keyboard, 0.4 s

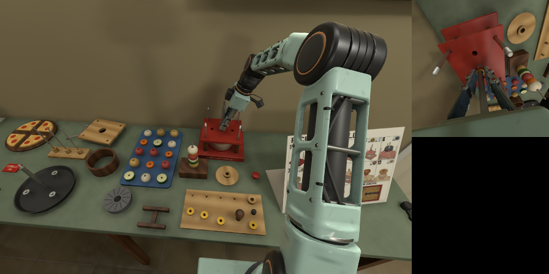R 79 551 613, -32 95 5, -11 1 -99, 22. Base. Head 4 46. Camera 706, 0 72 69, 100 0 0

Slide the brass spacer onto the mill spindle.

> f1 s1 z18
